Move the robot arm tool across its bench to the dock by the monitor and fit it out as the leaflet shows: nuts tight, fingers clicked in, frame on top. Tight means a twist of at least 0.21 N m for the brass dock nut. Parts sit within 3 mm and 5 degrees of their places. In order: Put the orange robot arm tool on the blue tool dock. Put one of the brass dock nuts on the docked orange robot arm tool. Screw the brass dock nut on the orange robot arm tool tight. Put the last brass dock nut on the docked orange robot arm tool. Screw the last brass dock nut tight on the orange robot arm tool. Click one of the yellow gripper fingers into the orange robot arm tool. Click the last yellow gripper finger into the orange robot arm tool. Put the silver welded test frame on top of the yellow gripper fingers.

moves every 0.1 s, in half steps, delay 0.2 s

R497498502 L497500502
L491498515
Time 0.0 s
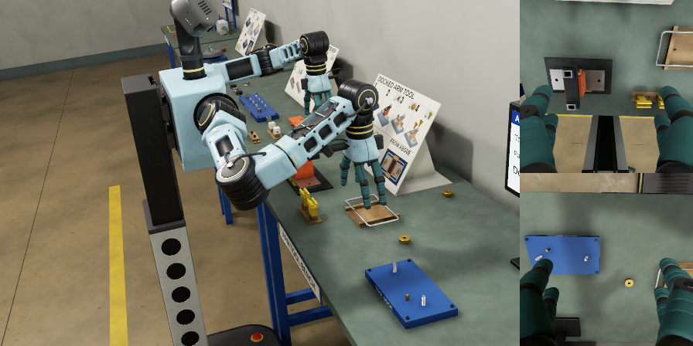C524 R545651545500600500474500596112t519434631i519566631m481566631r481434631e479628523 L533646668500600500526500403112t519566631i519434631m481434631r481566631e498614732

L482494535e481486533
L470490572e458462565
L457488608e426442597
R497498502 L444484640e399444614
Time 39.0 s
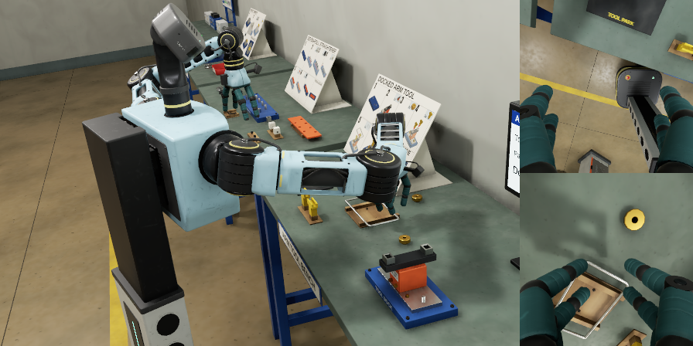C524 R571687597499600499419498442039t519472631i519527631m481528631r481473631e547631524 L473637676499600500552500415112t519566631i519434631m481434631r481566631e403611682

hold
R500500507501504497500
hold
hold
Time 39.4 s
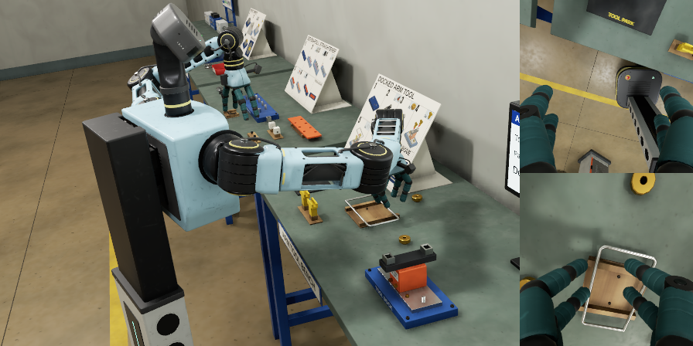C524 R572688603499600500412499453039t519472631i519527631m481528631r481473631e545631530 L473637676500600500552500415112t519566631i519434631m481434631r481566631e403611682

hold
B503500500
B512502500
B524503501
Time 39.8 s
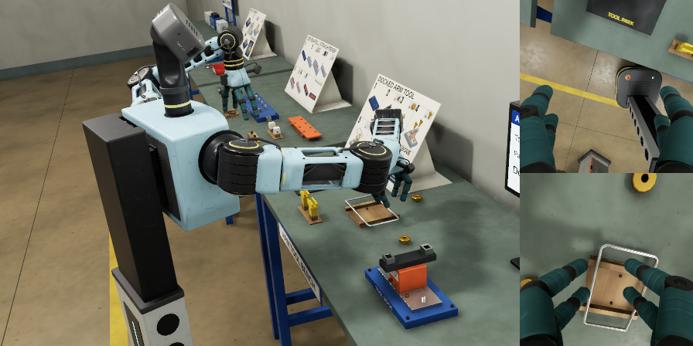C524 R572688604500600500412500453039t519472631i519527631m481528631r481473631e546631531 L473637676500600500552500415112t519566631i519434631m481434631r481566631e403611682

B536505501
B544506501
B548507501
B546506501
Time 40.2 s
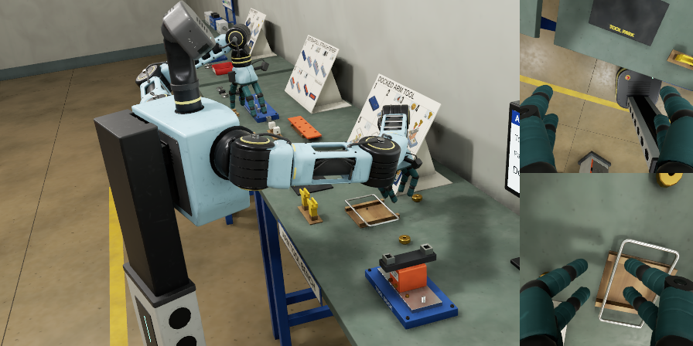C524 R585688614500600500412499452039t519472631i519527631m481528631r481473631e556631540 L486637686499600500552500415112t519566631i519434631m481434631r481566631e413611691

B541505501
B532504501
R495494492 B521503501
hold
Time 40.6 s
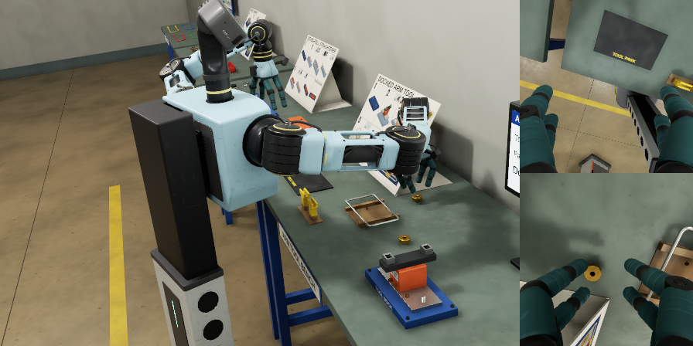C524 R596688624499600499412499452039t519472631i519527631m481528631r481473631e570631550 L497637696499600500553500415112t519566631i519434631m481434631r481566631e426611702

hold
hold
hold
hold
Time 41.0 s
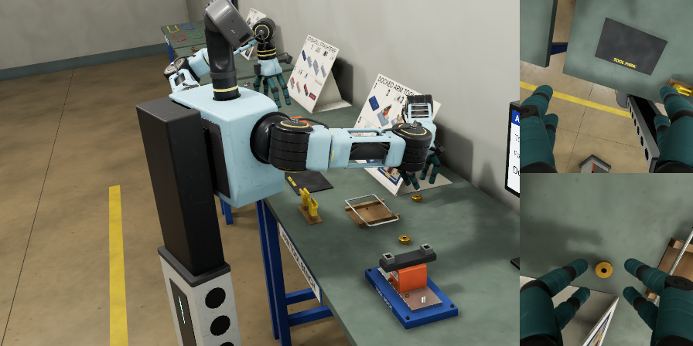C524 R597687625500600500412500452039t519472631i519527631m481528631r481473631e571631552 L497636696500600500553500415112t519566631i519434631m481434631r481566631e427611703

hold
hold
hold
R495508496
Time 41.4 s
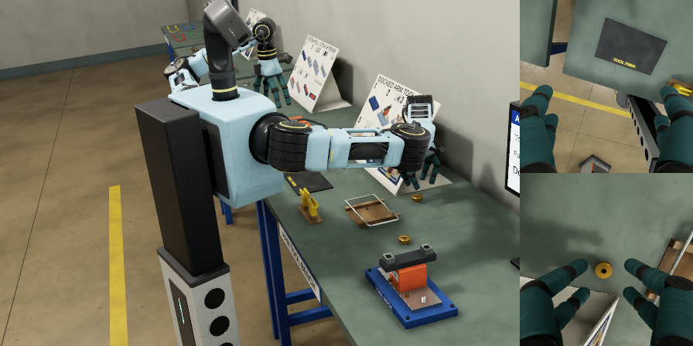C524 R598688625499600499412499452039t519472631i519527631m481528631r481473631e571631552 L498637697499600500553500415112t519566631i519434631m481434631r481566631e428611703

R493520497502500499500
R494520499
hold
R496504498
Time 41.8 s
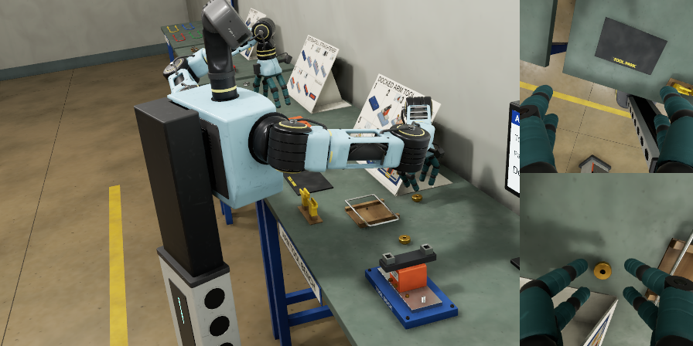C524 R597690625500600500412500452039t519472631i519527631m481528631r481473631e571632552 L498637697500600500553500415112t519566631i519434631m481434631r481566631e427611703

hold
hold
hold
R500510507500512500500
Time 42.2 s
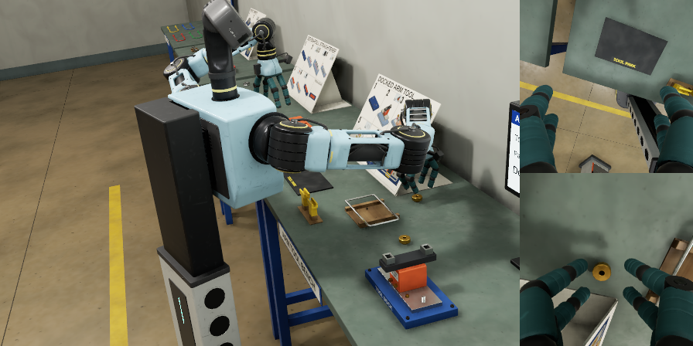C524 R596691625500600500412500452039t519472631i519527631m481528631r481473631e571632552 L498637697500600500553500415112t519566631i519434631m481434631r481566631e427611703

R497524518502524499500
R497542521503538501500
R496552517502544499500
R498554508500534500500
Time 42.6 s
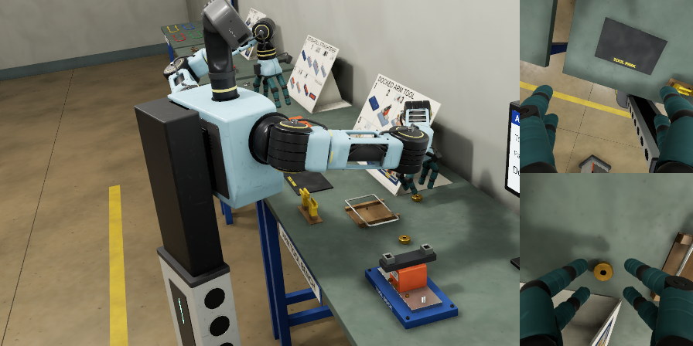C524 R597694627500600500408500461039t519472631i519527631m481528631r481473631e570634554 L498637697499600500553500415112t519566631i519434631m481434631r481566631e427611703

R499548503500520500500
R500530500
hold
hold
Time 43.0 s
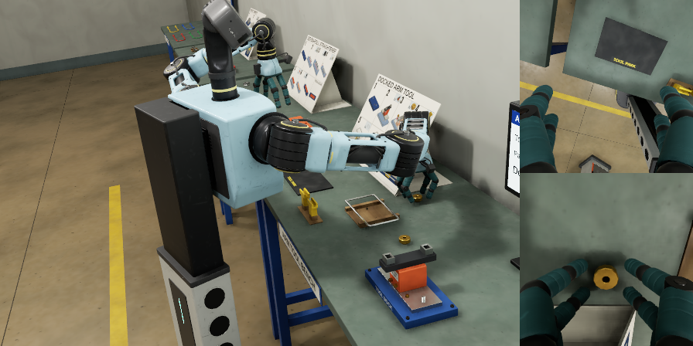C524 R597702629500600500403500476039t519472631i519527631m481528631r481473631e568637557 L498637697500600500553500415112t519566631i519434631m481434631r481566631e427611703

hold
hold
Rt500505500i500495500m500495500r500505500
hold
Rt500505500
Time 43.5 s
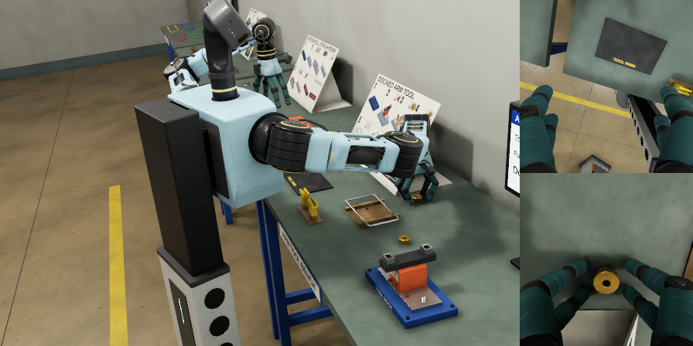C524 R597702629500600500403500476038t519473631i519527631m481527631r481473631e568637557 L498637697500600500553500415112t519566631i519434631m481434631r481566631e427611703

Rt500505500i500496500m500495500r500505500
Rt500505500i500496500m500496500r500505500
Rt500505500i500496500m500496500
Rt500505500i500496500m500496500r500505500
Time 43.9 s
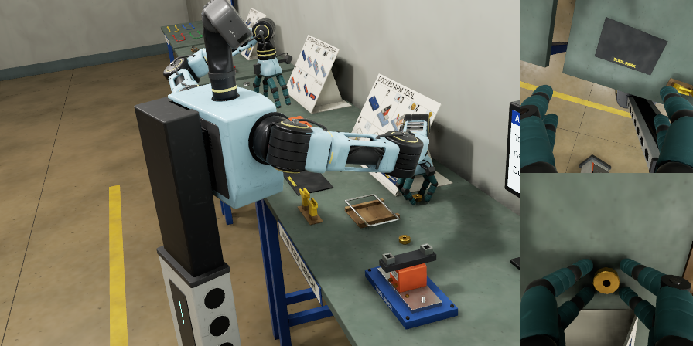C524 R597702629500600500403500476025t519480631i519521631m481521631r481479631e568637557 L498637697500600500553500415112t519566631i519434631m481434631r481566631e427611703

Rt500505500i500496500m500496500r500505500
Rt500505500i500496500m500496500
Rt500505500i500496500m500496500r500505500
Rt500505500i500496500m500496500r500505500
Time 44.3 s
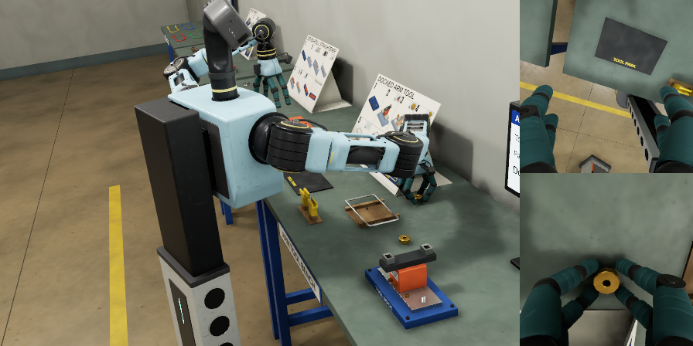C524 R597702629500600500403500476014t519486631i519516631m481516631r481485631e568637557 L498637697500600500553500415112t519566631i519434631m481434631r481566631e427611703

Rt500505500i500496500m500496500
Rt500505500i500496500m500496500r500505500
Rt500505500i500501500m500501500r500505500
Rt500502499i500498499m500497499r500503499
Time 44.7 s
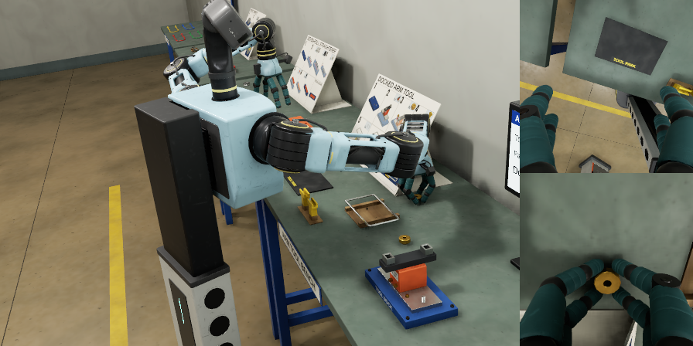C524 R597702629500600500403500476005t519491632i519513631m481514631r481489631e568637557 L498637697500600500553500415112t519566631i519434631m481434631r481566631e427611703

Rt500505497i500492497m500491496r500508496
Rt500508495i500485494m500484493r500513493
Rt500509495i500485493m500483492r500515492
R498488497i500487494m500486494
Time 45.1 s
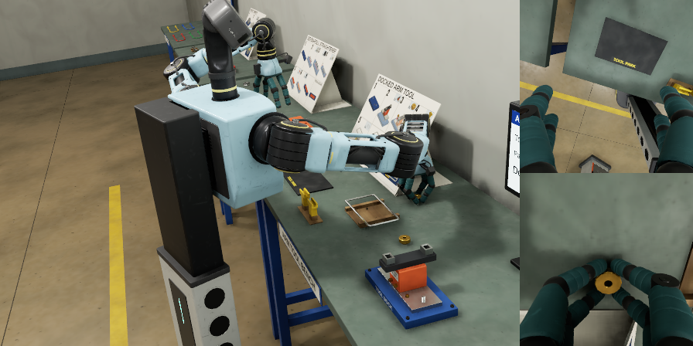C524 R597702629500600500403500476000t519495630i519510630m481511630r481492630e568637557 L498637697500600500553500415112t519566631i519434631m481434631r481566631e427611703

R496466498r500513494
R496444486502484499500
R493426467500454500500
R490424443500424500500
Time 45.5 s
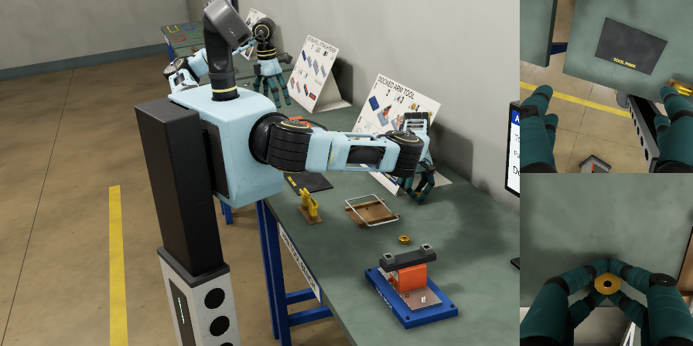C524 R596697628500600501404500472000t519496629i519509629m481508629r481493630e569636556 L498637697500600500553500415112t519566631i519434631m481434631r481566631e427611703

R488432425500404500500
R488448415498394501500
R491462411498388501500
R492470410498386501500
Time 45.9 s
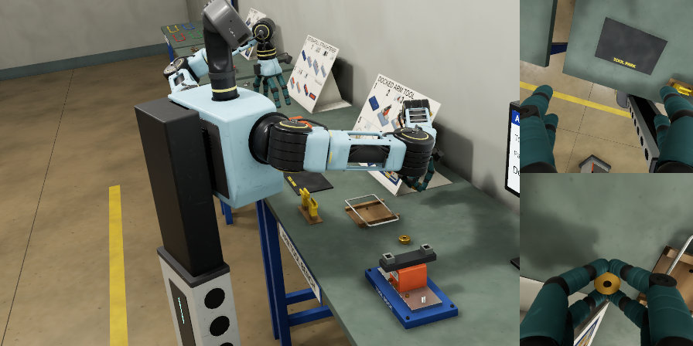C524 R594688619501600501425501434000t519496629i519509629m481508629r481493630e573631544 L498637697500600500553500415112t519566631i519434631m481434631r481566631e427611703

R492476413499386503500
R491478415498386501500
R489480419498386501500
R490482421498386501500
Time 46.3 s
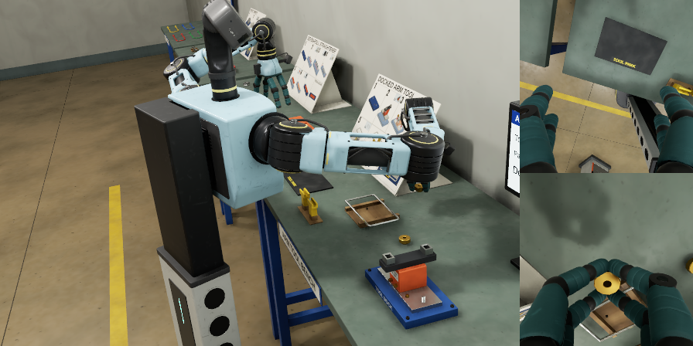C524 R592683605500600501478501403000t519496629i519509629m481508629r481493630e573629530 L498637697500600500553500415112t519566631i519434631m481434631r481566631e427611703

R492484420498386501500
R492486420498386501500
R491486418498386501500
R491486418498388501500
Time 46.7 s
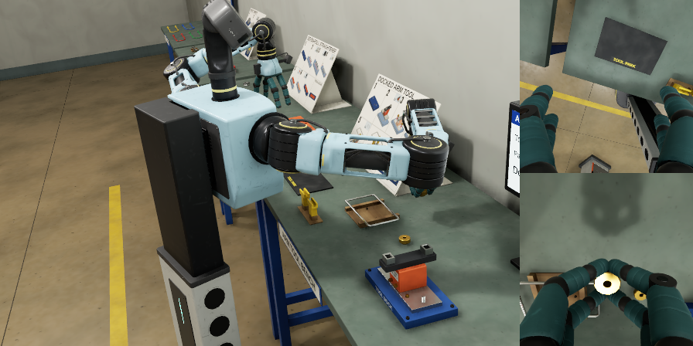C524 R590680591500600500546500411000t519496629i519509629m481508629r481493630e572627518 L498637697499600500553500415112t519566631i519434631m481434631r481566631e427611703

R489484417498388501500
R489482412499388503500
R487482406498386501500
R487482402498388501500
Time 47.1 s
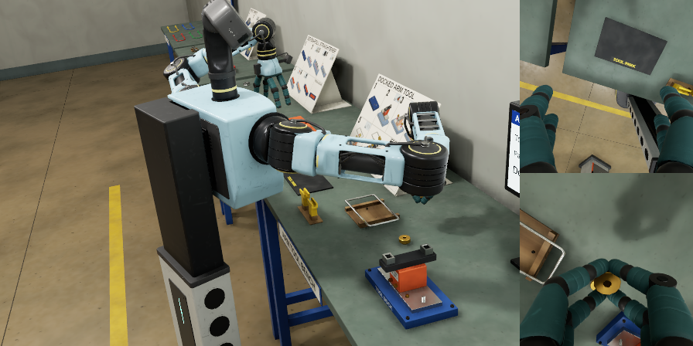C524 R588678579500600500586500448000t519496629i519509629m481508629r481493630e567624506 L498637697499600500553500415112t519566631i519434631m481434631r481566631e428611703

R484480396498392501500
R485480403498408501500
R488482415498432501500
R491488437499458503500
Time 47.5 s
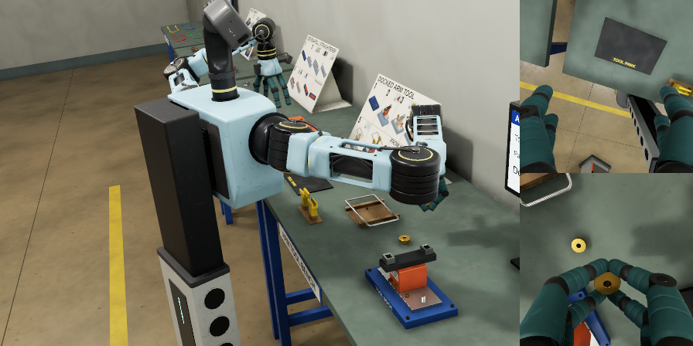C524 R586675563500600500600500505000t519496629i519509629m481508629r481493630e559621492 L498637697499600500553500415112t519566631i519434631m481434631r481566631e428611703

hold
hold
hold
hold
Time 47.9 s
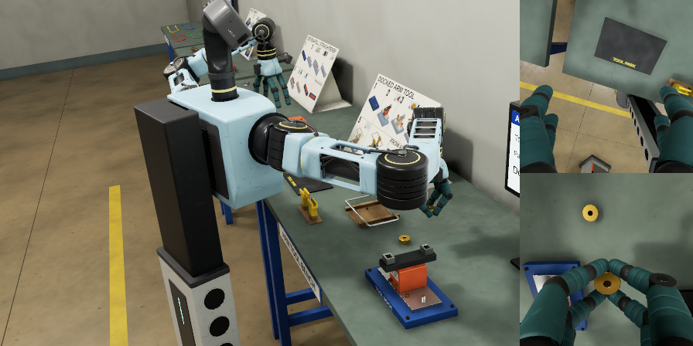C524 R585674556500600500597500524000t519496629i519509629m481508629r481493630e554619487 L498637696499600500553500415112t519566631i519434631m481434631r481566631e428611703

hold
B499500500
B491499500
B477497499
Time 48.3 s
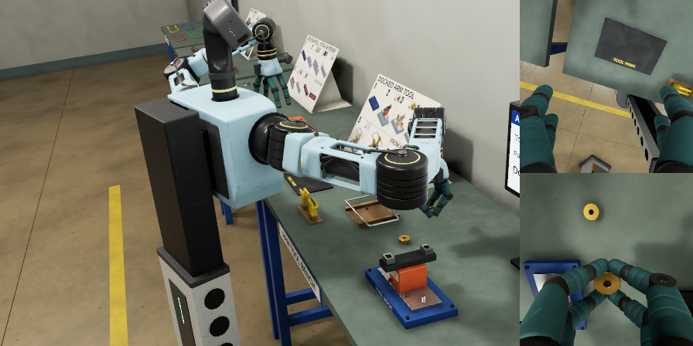C524 R585674555499600499597501524000t519496629i519509629m481508629r481493630e554619487 L498637696499600500553500415112t519566631i519434631m481434631r481566631e428611703

R494496494 B461494499
B450492498
B445492498
B447493498
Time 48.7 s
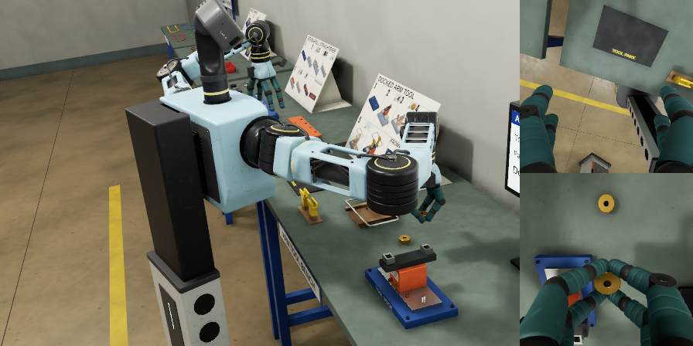C524 R571674544499600499597501523000t519496629i519509629m481508629r481493630e542619477 L485636685500600500552500415112t519566631i519434631m481434631r481566631e416611694

R505502504500498500500 B456494499
B470495500
hold
hold
